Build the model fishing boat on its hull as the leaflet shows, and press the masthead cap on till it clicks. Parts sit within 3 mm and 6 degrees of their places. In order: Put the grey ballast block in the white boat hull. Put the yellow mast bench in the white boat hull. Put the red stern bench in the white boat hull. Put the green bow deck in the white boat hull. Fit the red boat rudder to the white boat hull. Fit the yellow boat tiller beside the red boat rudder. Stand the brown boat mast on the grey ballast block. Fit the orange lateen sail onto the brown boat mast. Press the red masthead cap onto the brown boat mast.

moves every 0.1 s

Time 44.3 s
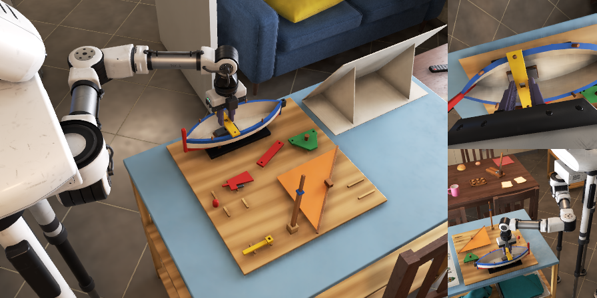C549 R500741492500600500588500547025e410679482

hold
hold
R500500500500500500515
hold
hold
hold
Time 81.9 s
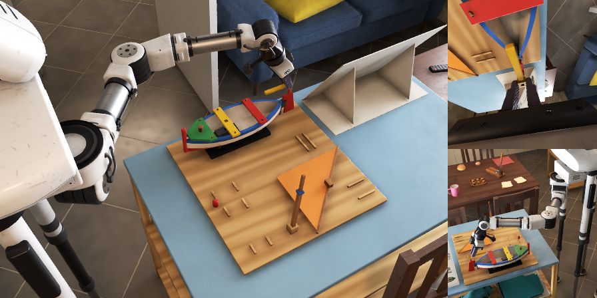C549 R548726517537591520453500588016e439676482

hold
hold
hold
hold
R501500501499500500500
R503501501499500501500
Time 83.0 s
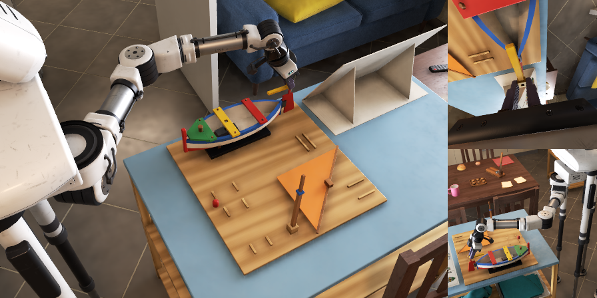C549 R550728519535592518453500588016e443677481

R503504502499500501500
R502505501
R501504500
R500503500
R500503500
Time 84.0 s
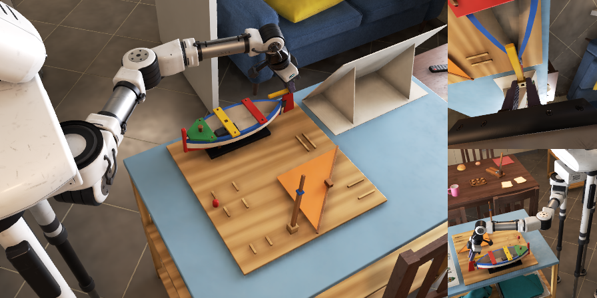C549 R551732519534592518453501588016e445679481

R500505500
R499505500
R499504500
R500505500
R500504500
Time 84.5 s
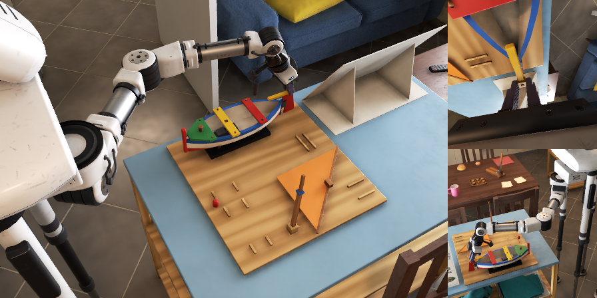C549 R551734519534592518453501588016e445681481

R500503500
hold
R500501500
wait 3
R500500500500500500515
hold
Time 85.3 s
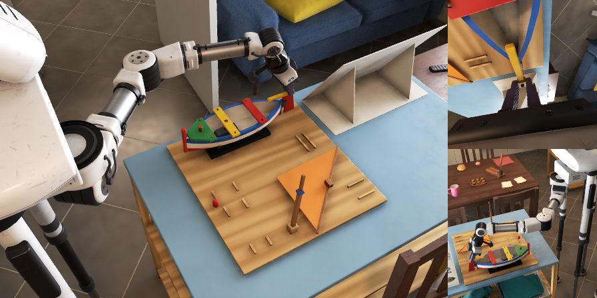C549 R551735519534592518453501588017e445681481

hold
hold
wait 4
R500489500
R500478499e501486500
R500464495e501478500
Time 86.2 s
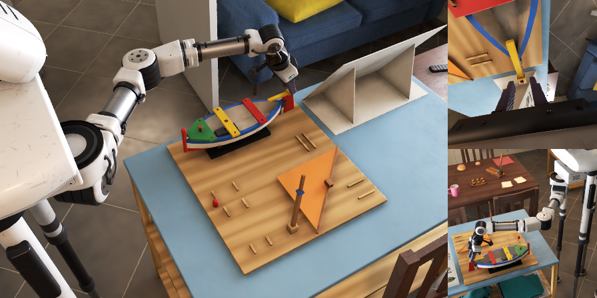C549 R551731519534592518453501588031e445679481

R499458489499500501494e501476499
R498454478499500502500e501475499
R498457467498500504500e500474497
R498462458498501504504e501476497
R497469453497501505500e501478496
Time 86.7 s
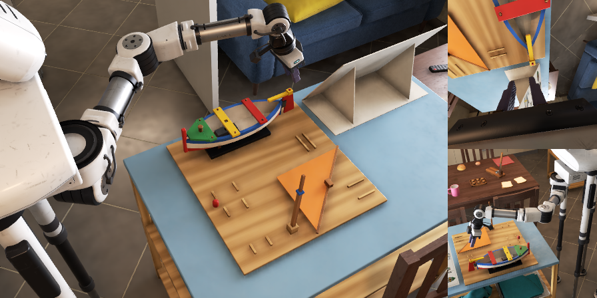C549 R550710507530594516453500588025e445666480

R496475449497500505500e501480496
R496480446497500505500e504483496
R497484444497500505500e506485495
R497486444497500505500e508485494
R496489443497500506500e511485493
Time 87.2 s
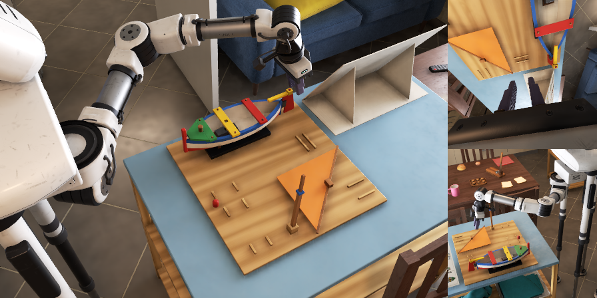C549 R549699480523597512453500588025e446658477

R496490443497500506500e512488493
R497492442497500505500e515490493
R497494443497500505500e516491492
R497495442497500505500e518491491
R496497443497500506500e520492490
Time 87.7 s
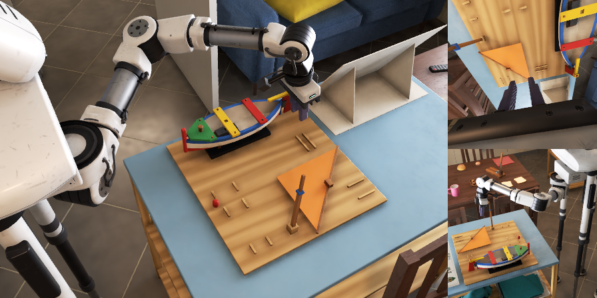C549 R547695451514599507453500588025e453652473

R496498442497500506500e522492488
R496499443496500506500e522494488
R497500444496500505500e523495487
R497501448497500505500e523496487
R497503455498500504500e522498487
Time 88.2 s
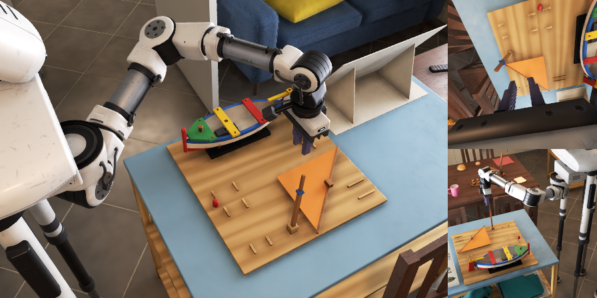C549 R545695422504600502453500588025e465649467

R497504463498500504500e518499489
R498505473
R499504481499500502500
R499503490499500501500
hold
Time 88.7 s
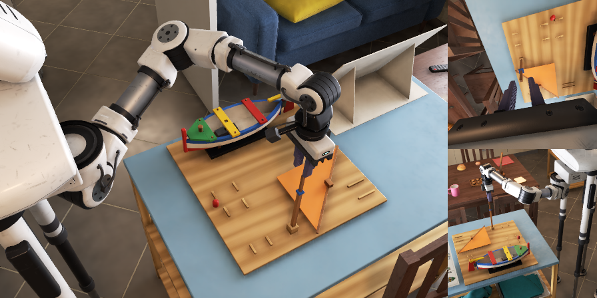C549 R544697409500600500452500588025e472649463

hold
hold
hold
R502507500
R503514500
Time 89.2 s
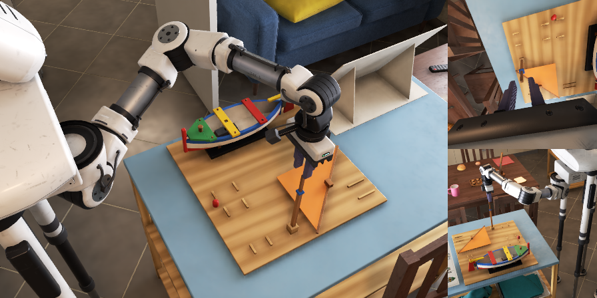C549 R544699409500600500452500588025e472649463

R503521499
R503522500e502509502
R502521500e501507502
R501517500e501506502
R500513500e501506502
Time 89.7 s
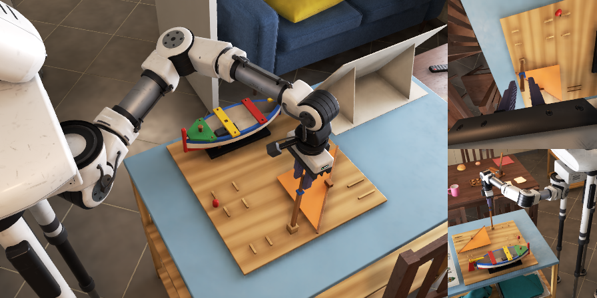C549 R545708409500600500453500588025e473654464

R500509500e500503501
Re500503501
R500501500
hold
R500500500500500500475
R500500500
hold
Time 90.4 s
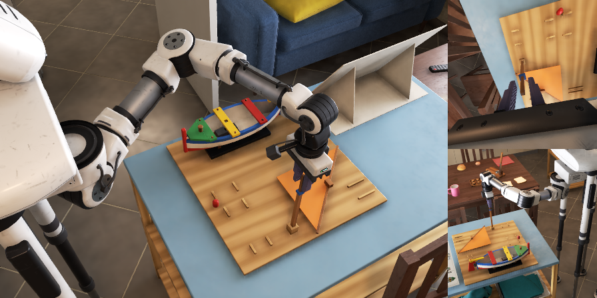C549 R545710409500600500453500588025e473655465

hold
hold
hold
hold
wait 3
R500489500
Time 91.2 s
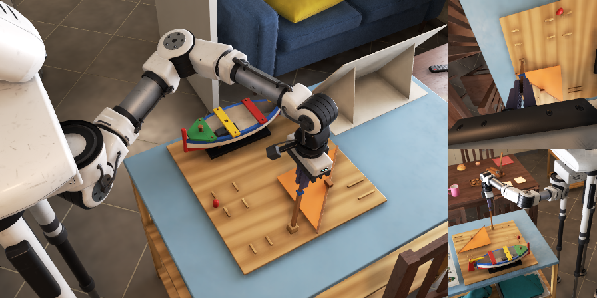C549 R545710409500600500453500588006e473655465

R500477500e497487497
R498463503500498500500e494481496
R494456509500495500500e489479498
R487457523500487500500e478480505
R480465536500479500500e467481511
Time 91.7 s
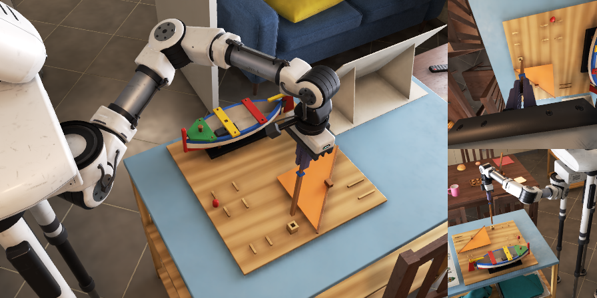C549 R543693413500600500445501584006e468647464

R475474546500475500500e459484514
R473481549500473501500e457488514
R473486550500473501500e456491513
R472489551500473501500e456493511
R472491552501473500500e456494509
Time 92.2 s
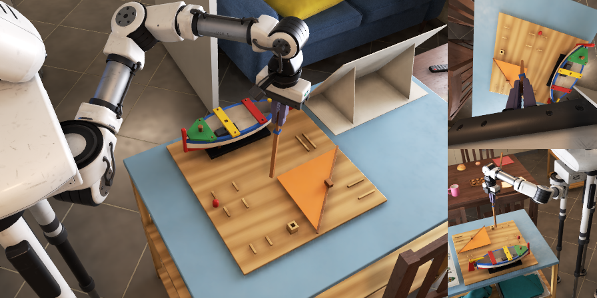C549 R530683438500600499414501550006e447641471

R472493552501473500500e458495506
R472495552500473500500
R472496552500472500500e466511509
R471498553500472500500
R472499553500472501500
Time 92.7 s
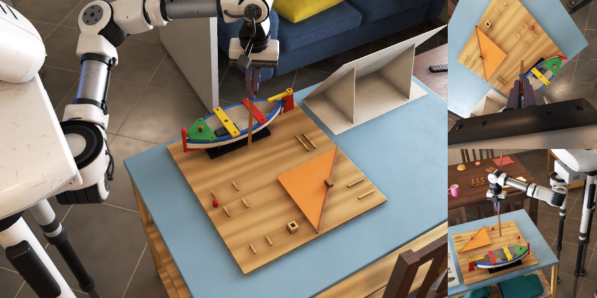C549 R515680465501600500400501504006e427643475

R472501551500472501500e472500500
R474502547501473500500e475498498
R477503541501476500500e479499498
R482504535501480500500e486501499
R487504525500486500500e490501499
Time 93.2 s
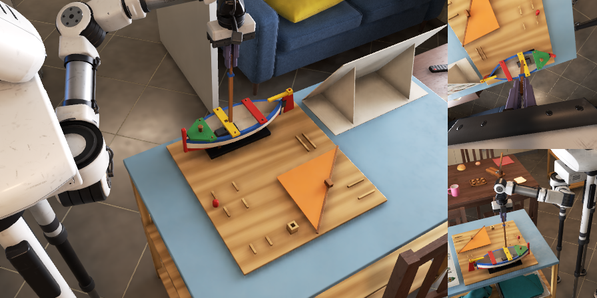C549 R503682487500600500408500461006e416644475

R491504517500491500500e493502500
R495503509e496500500
Re499499500
R500500501501500500500
hold
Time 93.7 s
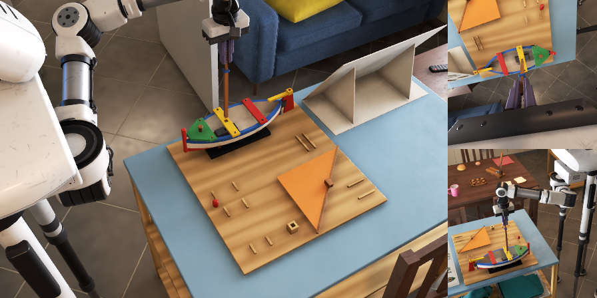C549 R500683492500600500412500453006e414644475

hold
R500501499
R500502499499499500500
R500504500
R500505500
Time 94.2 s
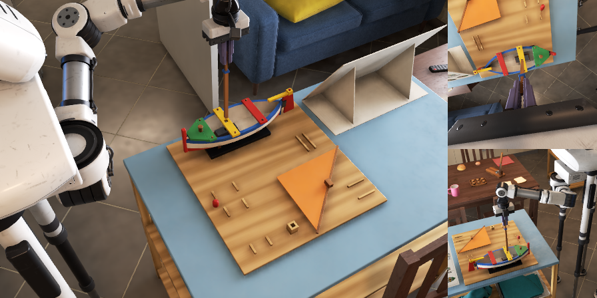C549 R500683492500600500412500453006e413644475

R501506500
R500506499
R500506499
R500506500
R500505500
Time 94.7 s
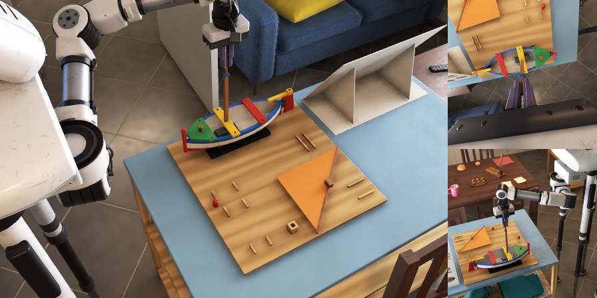C549 R500686492500600500412500453006e413646475

R500504500
R500503500
R500504500
R500505500
R500506500
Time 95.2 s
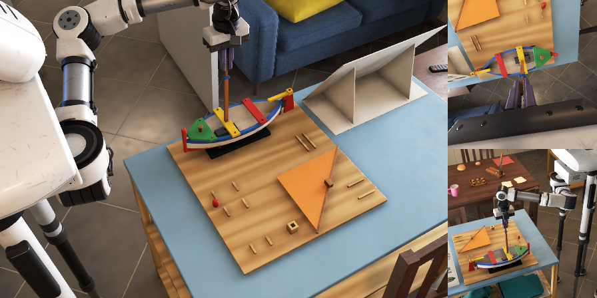C549 R500689492500600500412500453006e413647476

R500505500
R500505500
R500505501
R500506501
R500506500
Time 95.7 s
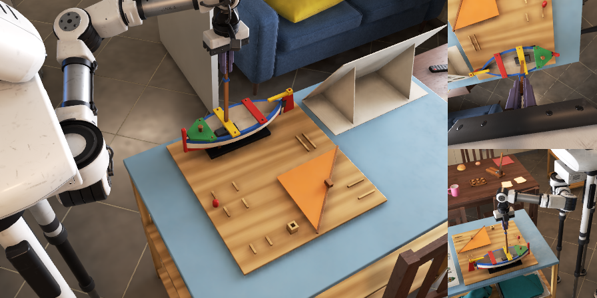C549 R500691492500600500412500453006e413648476

R500506500
R500505500e499499499
R500505500
R500505500
R500506500500499500500
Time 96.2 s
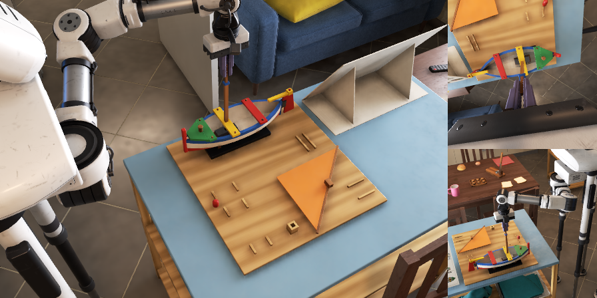C549 R500694492500600500412500453006e412649476

R500506500
R500505500
R500505500
R500505500
R500506500
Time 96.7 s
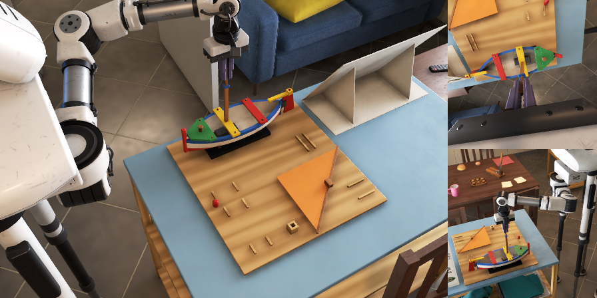C549 R500697492500600500412500452006e412650477

R500506500
R500505500
R500505500
R500505500
R500505500
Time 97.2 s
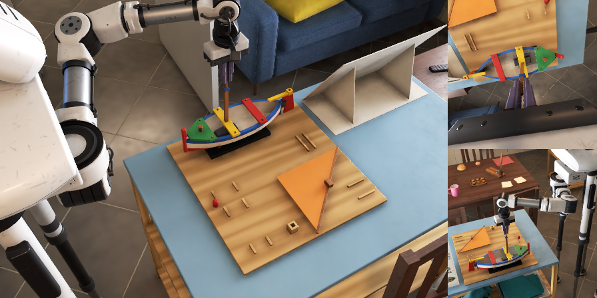C549 R500700492500600500412500452006e412652477

R500503500
hold
hold
R500500500500500500517
hold
hold
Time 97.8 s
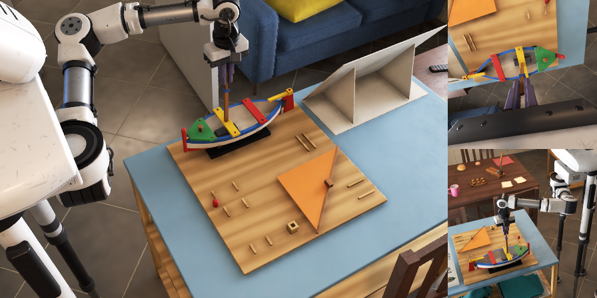C549 R500701492500600500412500452016e412653478

hold
hold
hold
hold
hold
R500489500e501492498
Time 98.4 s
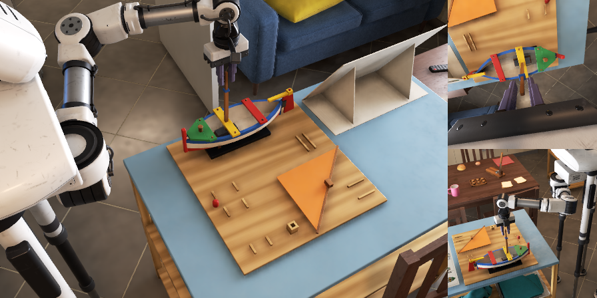C549 R500701492500600500412500452023e412653478

R501478499501500500500e503486496
R504469491503500501500e507480494
R509470480505500503500e513479493
R518481467508501505500e522476492
R525495459510500506510e532483495
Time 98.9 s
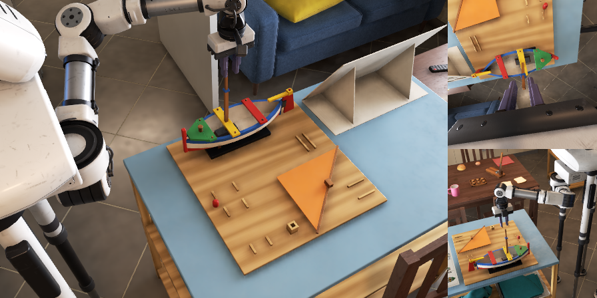C549 R504689485497600507412500452023e417643475

R531505456512500506500
R534510458512500506500e550498498
R536515461512500506500e557505497
R538518463511500506500
R540521467511500506500
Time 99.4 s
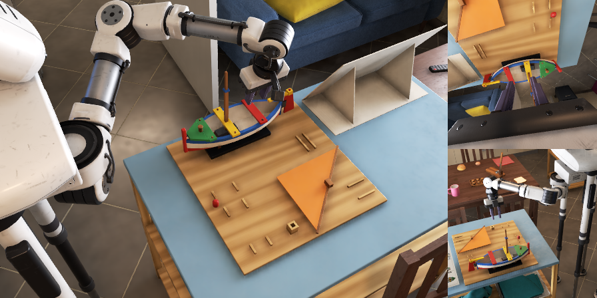C549 R521694464486595527412501452033e442642472

R541523470511500506500
R542526473511500506500e563506476
R543527476511500506500
R544528479511500505500e559510467
R544531482511501505500e557515464
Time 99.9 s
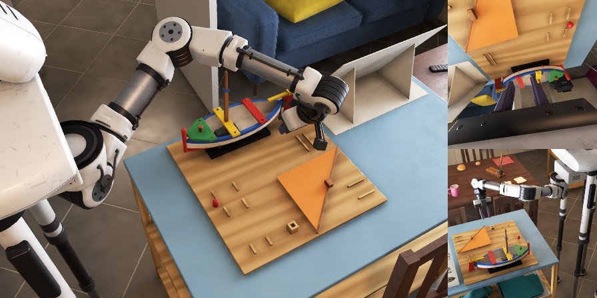C549 R543707451475586544412500452033e474646460

R544532485511501505500e555522462
R543534487511500506500e552530460
R543536491511500506500e548535457
R542538493511501506500e545539452
R539540496511501506500
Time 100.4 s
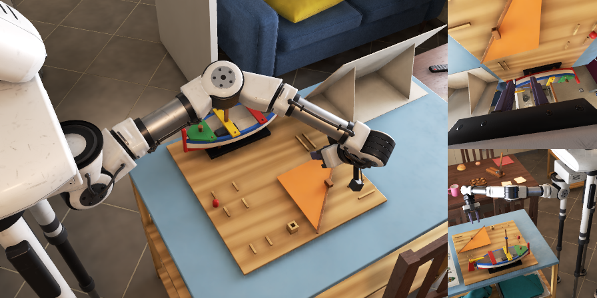C549 R564725444467573560412499452033e500661438

R534540499511501505500
R522538502511500505500
R511533502510500505500
R503527502507501503500
R501520502503501501500
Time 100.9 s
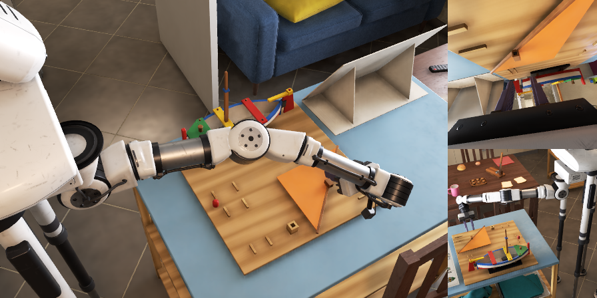C549 R574742444461558572412500452033e512682417

R500511503
R500505501
hold
R500500500
hold
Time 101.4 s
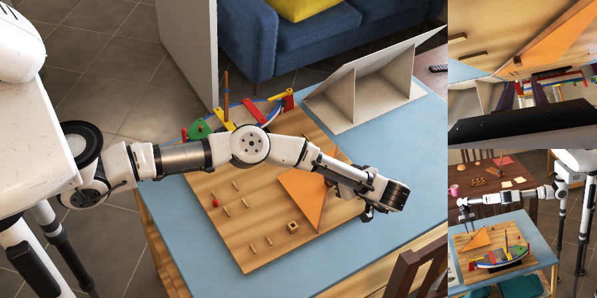C549 R574745444461557572412500453033e512684417

R500503501
R500509502
R500516502500500501500
R499519502
R499519501
